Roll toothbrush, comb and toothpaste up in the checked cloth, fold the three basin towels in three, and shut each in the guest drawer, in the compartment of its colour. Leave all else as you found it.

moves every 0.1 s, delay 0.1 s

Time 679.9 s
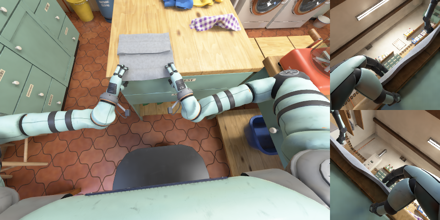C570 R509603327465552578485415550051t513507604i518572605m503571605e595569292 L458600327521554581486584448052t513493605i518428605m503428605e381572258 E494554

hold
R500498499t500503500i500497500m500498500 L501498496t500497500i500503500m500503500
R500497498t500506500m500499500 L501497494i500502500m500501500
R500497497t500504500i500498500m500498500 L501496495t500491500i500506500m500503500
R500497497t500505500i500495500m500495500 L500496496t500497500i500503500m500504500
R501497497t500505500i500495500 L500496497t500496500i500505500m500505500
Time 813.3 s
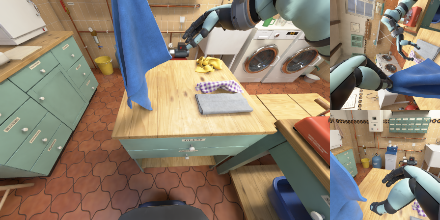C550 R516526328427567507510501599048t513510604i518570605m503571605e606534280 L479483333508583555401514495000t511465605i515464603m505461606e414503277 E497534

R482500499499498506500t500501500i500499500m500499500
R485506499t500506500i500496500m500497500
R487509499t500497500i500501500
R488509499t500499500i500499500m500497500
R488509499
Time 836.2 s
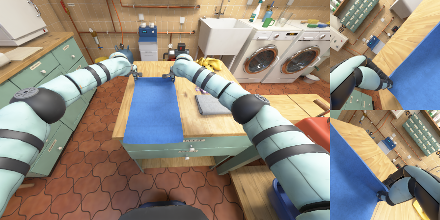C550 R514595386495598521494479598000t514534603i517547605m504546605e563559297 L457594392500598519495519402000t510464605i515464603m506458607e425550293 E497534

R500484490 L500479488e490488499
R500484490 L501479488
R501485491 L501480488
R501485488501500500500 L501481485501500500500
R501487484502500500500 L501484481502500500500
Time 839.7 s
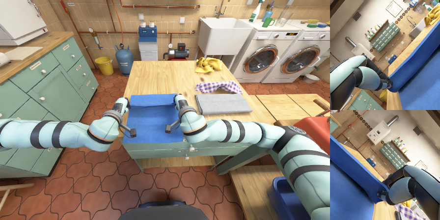C550 R516595333490579560495439579000t514535603i517547606m504546605e595578282 L458592331502581559496559420000t510464605i515464603m506458607e387555272 E497534

R502510493504500501500 L501511492503500500500
R501509493 L501510492503500500500
R501505495502500500500 L500506495502500500500
hold
R500499499 L500499499
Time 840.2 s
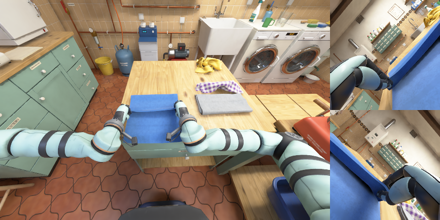C550 R516600330489576564496435576000t514535603i517547606m504546605e596582279 L459598328502578563496563422000t510464605i515464603m506458607e387561271 E497534

hold
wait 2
R501498499499500500500t501512495 L500498498t504481492i501506497
R500497498t500505498i500494497m500499499 L500497497499500500500t504488496i501502499m498506496
R500496497498500500500t499495501i500502499m500504500e499497504 L500497497498500500500t503501499i501493502m498497498
R500497496t499493502i500503500e499497504 L500497498498500500500t503500500i502492503m498499498e501494503
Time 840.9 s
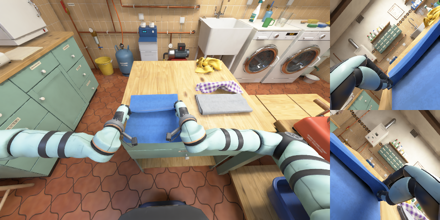C550 R516600330489577563496436577000t514535603i518547606m504546605e596582279 L459597328502578562496562422000t510464605i516464603m506458607e387561271 E497534

R501498497499500500500t499487502i500508500m500509501 L500497498498500500500t503506499i501490501m499494498
R501497497498500500500t499492501i500504500m500504500 L501495497t503502500i502488503m499500498
R500497496498500499500t500491500i500507500m500508500 L501496497498500500500t503507499i502484500m499495498
R499498496498500499500t500499500i500501500m500501500 L500497497t502503500m499499498
R500497497t500495500i500506500m500506500 L500497496498500501500t500507500i501485497m500493498
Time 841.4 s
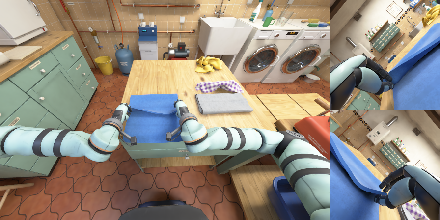C550 R516599328490579560495439579017t513524605i518554605m504554605e596581279 L459596327502581559496559420003t513468604i518453606m503451605e387558271 E497534

R501497497499500500500t500495500i500506500m500506500 L500497496t499510500i501483496m500487498
R501497497499500500500 L501497497499500500500t499512500i500483496m500487500
Li500487498m501491501
Rt500498500 Li499493500m501498502
Li499498502
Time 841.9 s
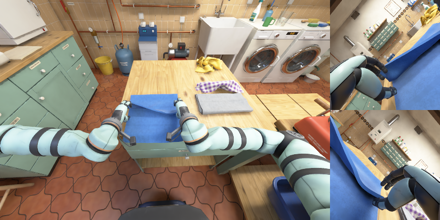C550 R516598327490580559495441580031t513518605i518561605m504561605e596581279 L459595325502582557496557418034t513481604i519430601m503437604e387557271 E497534

Li499501503m500502501
Li499504503
Li499506502m500502500
L501498500i499507502
Li499507501
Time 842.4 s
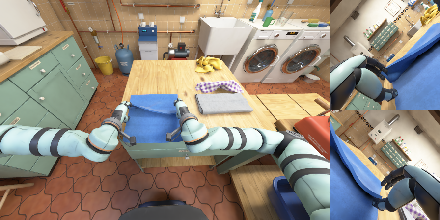C550 R516598327490580559495441580032t512517605i518562605m504562605e596581279 L459595325502582557496557418036t512483604i518431604m503438605e387557271 E497534

Li499506501
Li500506500
Lm500499500
hold
L500499499i500503499m500498500
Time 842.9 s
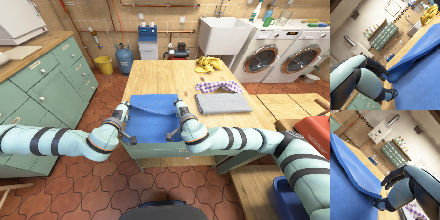C550 R516598327490580559495441580032t512517605i518562605m504562605e596581279 L459595326502582557496557418031t512483604i518438606m503440605e387557271 E497534

hold
hold
Li499500500m500498500
hold
R501498497 Li500499500
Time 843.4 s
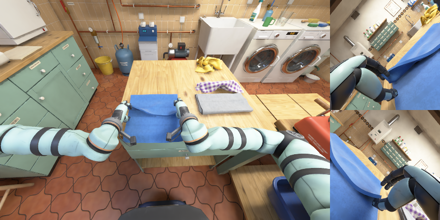C550 R516598327490580559495441580032t512517605i518562605m504562605e596581279 L459595326502582557496557418031t512483604i518441605m503438605e387557271 E497534

R502497493499500500500 Li500499500
R502496490498500500500 Li500499500m501500500
R502495490497500500500 Li500499500
R499493493496499501500t500503500i500499500 Li500499500
R495490499494497502500t501508499i500496500m500498500 Li500498500
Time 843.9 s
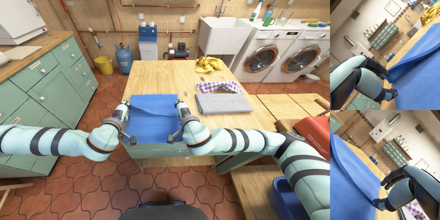C550 R517597323490582556495443582032t512517605i518562605m504562605e596582279 L459595326502582557496557418032t512483604i517440605m504437605e387557271 E497534

R492487503492495504500t500504500m500496500e500484508 Lm500501500
R490486504491494504500t500505499m500498500e501481509
R489485504492494504500t499500500m500499500e499483508 Lm500502500
R489485504492494505500t499500500 Li500499501
R485490506491493506500t500504499i500496499m500498499
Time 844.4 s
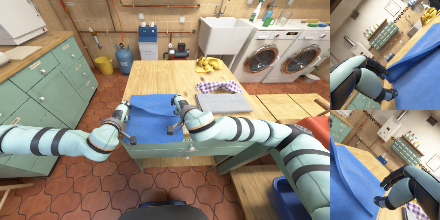C550 R512591324480588543491455589023t513523604i518558605m504559605e596575282 L459596326502582557496557418032t512483604i518439605m504437605e387558271 E497534

R477499509490492507500t500500501i500498500m500498500 Lm500502500
R472504510490491507500t500503500i500496500m500496500 Li500499500
R471506509490491508500t500502501i500497501
R472506510490491508500t500504500i500496500m500496500 Li500498500m500502500
R472506511490490508500t500504500i500495500m500496500
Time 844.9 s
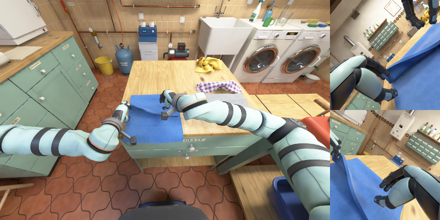C550 R499591329464591521482471594017t512525604i518554605m504556605e590573286 L459596326502582557496557418032t513483604i518439606m504438606e387558271 E497534

R477507509493492506500t500504500m500496501
R487508503497497503500i500497500m500496500
R494510499m499500500 Lm500501499
R496511499t501506498i500495499m500498499
R497509499t500501500i500499500m500498500
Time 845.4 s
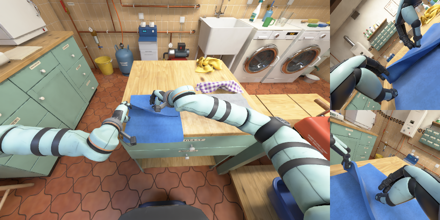C550 R489595333455589507474479594008t513530605i518549605m504551605e584575288 L459596326502582557496557418032t513483604i518438606m503439606e387558271 E497534

R499507499 Li500500499
R501506499t500498501 Lm500500499
R501505499i500501500 Lm500499500
R500503499t500499500i500501500 Lm500499500
hold
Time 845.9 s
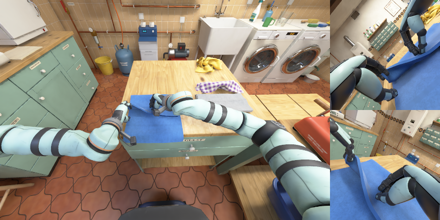C550 R488600333454589507474479594005t513531605i518548605m504549605e583578287 L459596326502582557496557418032t513483604i518438605m503439604e387558271 E497534

hold
hold
L499496499498501500500t500501500i500499501m500498501
Rt499498500m500499500 L498494498496502500500t500503500i500497501m500496501
L497493498496502500500
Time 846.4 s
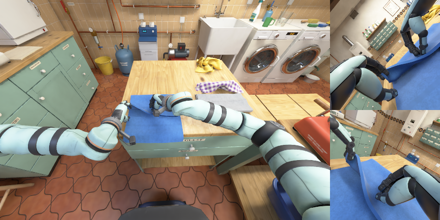C550 R488601333454589507474479594005t513531604i518549605m504549605e583579287 L458595326502583555495555417033t512483604i518437605m503438605e386557271 E497534

L496492499496502501500t500503500i499497500m501496500
Rt499498501 L496492499495502501500i499497500m501496500
L497492498496502500500t500502500i499497500
L495492498496502500500i499497500m500497500
L494492497496502500500t500503500i499496499m500497499
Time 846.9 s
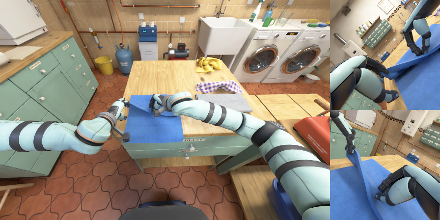C550 R488601333454589507474479594005t514531604i518549605m504548605e583579287 L456592325504588548491548413041t512487604i518433606m504432606e384550269 E497534

Rt498497501 L493492497497502501500
L493492497497502501500t500503500i499496499m501498499
Rt497496501m499500500 L494491497497502500500i498497500m501499500
L495491497497502500500t500503500i498496500m501498500
L494492497497502501500i497497500m501499500
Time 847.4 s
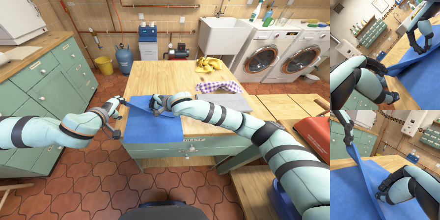C550 R488600333454589507474479594004t514531605i518549605m503548605e583579287 L453589324505591542486542410048t512490604i519429605m503428605e380543264 E497534

Rt496495500 L494492498497502501500m501500500
L496494498m501502500
Rt495495500 L498496499m501503500
Rt495495501m501501501 Li497499500
Rt495495501 Lm501503500
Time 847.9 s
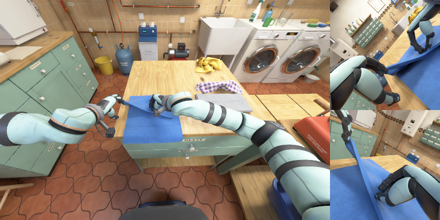C550 R488600333454589507474479594005t514531604i518549605m503548605e583579288 L451587324505592538483539409051t512492604i519428605m503427605e378540261 E497534

Rt495495501 Li496499500m501504500
Rm500501500 Li496499500
Rt495495501 Li496499500
R503500499t495495501 L501498499m501503500
R505500499 L504500498501498500500m501503500
R507500500t495495501 L506502497501496500500
R509500501t495495501 L508503497501496500500e508505513
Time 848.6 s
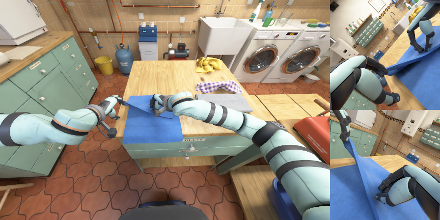C550 R489600333454589507474479594006t513530604i518549605m504549606e584578287 L452588323505592539485539409049t512492604i517430606m503429605e379540262 E497534

R509500501e508496499 L509504497500496500500
R509500501m500499500 L509504496500496500500
R509500501 L509504496500497500500i498498499
R508501501 L509504497500497500500
R508501501 L508503497500496500500i499498499
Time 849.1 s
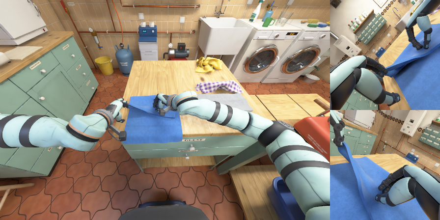C550 R493600334454589507474479594007t512529605i518549605m504549606e587577286 L457591321503592539491539408049t512492604i517430605m503430605e383544268 E497534

R509500501t497497500m500500499 L508504497500497500500i499498500
R507500501t497498500 L508503498501498500500
R504500500 L505501499i499498500
L501499499500499500500i500498500
L500499499
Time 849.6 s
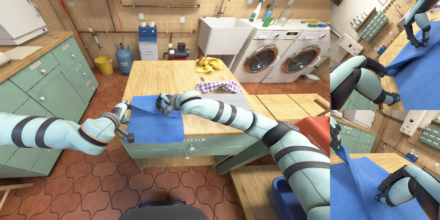C550 R496600334454589507474479594007t512529605i518549605m504549605e590576285 L460593321501592539495539408049t512492604i517429605m503430605e387548273 E497534

Lm501501499
Rt497499500 Lm501501499
Rm500500501 Li500499500m500500499
Rt498499500 Lt501503501i500496501m500507498
Lt501510501i498489501m500522488
Lt501515500i496486500m501531472
Rm499499500 Lt500515498i495485497m502528462
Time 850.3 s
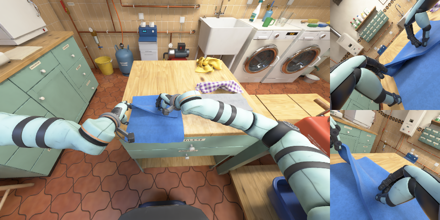C550 R496600334454589507474479594007t512529604i518549605m504549605e590576285 L460593321501592539495539408052t513498605i517423607m503442599e387548273 E497534

Rt498499501 Lt500510498m502515469
hold
Lm500501494
Rt498500500 Lm500500498
Rm501500500
Rt499500500
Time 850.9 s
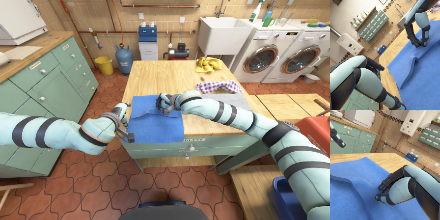C550 R496600334454589507474479594006t512530605i518549605m503548606e590576286 L460593321501592539495539408059t513510603i513414605m505463563e387548273 E497534

Li501496499m500500506
Li503496499m499494523
Rt499499499 Li504497499m498472539
Li504499500m498452536
Lm499458522
Lm500469505
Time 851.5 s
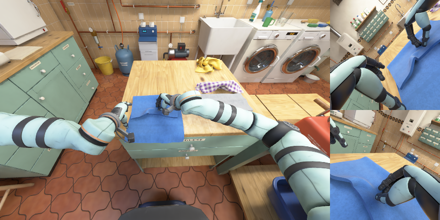C550 R496601334454589507474479594006t513530604i518549605m504548605e590576285 L460593321501592539495539408076t513510603i517411604m503432604e387548273 E497534

Rt498500500m500500499 Lm500486499
hold
R502500500 L500498499i500501500m500499499
R504500502t499499500m500501500 L501497501498500500500t500495501i500503501m500503500
R506500503t500503499i500497499m500499500 L502495502497500500500t500499500m500502500
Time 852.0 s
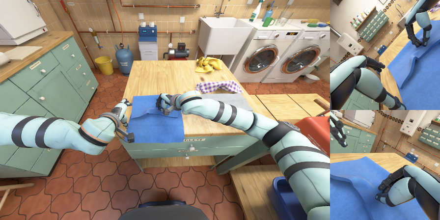C550 R496601334454589507474479594006t513530604i518549605m504549605e590576285 L460593321501592539495539408080t513510603i518412605m503412605e387548273 E497534

R507500503t501507498i500495498m500498499 L502494502497500500500t500495501i500505501m500505501
R508499503t500509497i500493498m500497499 L501494501496500500500t500495501i500504501m500502500
R508499503t500508497 L501494501496500501500t500496501i500501500
R507499503t500505498 L501494502497500501500t500494501i500504500m500505500
R507499503t500503499i499498499 L501495501497500500500t500496500
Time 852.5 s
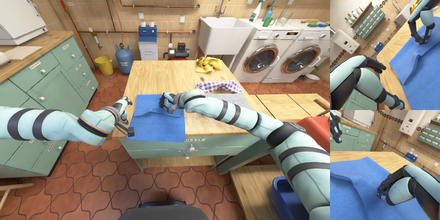C550 R500601336454589507474479594000t513536602i518544604m504546604e593575284 L460590322500595532495532405075t513504605i517417606m503416605e388544273 E497534

R505498502t500501500i499499499 L501495502497500500500t500492500i500508500m500509500
R503493500t500500501i499500500m500500501 L502494505496500500500t500490500i500510500m500512500
R502489499t500499501m500501501 L503494508496500500500t500490500i500510500m500512500
R502488498t500495502i501504501m500503501 L503494508496500500500t500491500i500509500m500512500
R503487496500501498500 L503495507496500500500t500491500i500509500m500512500
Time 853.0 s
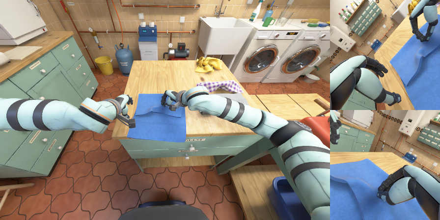C550 R502598337454589507474479594000t513535603i517545604m504546604e594574284 L461588325500597525495525403049t513492605i517430606m503430605e389541274 E497534

R506486494501504494500 L503496505497500500500t500491500i500511500m500511500
R509485492502507490500 L503497504498500500500t500491500i500513500m500512500
R510485490503508488500 L503497504t500490500i500507500m500505500
R510486490503509488500t500499500 L504497503499500500500t500488500i500508500m500506500
R509486491502509488500 L503496503t500489499i500508499m500506499
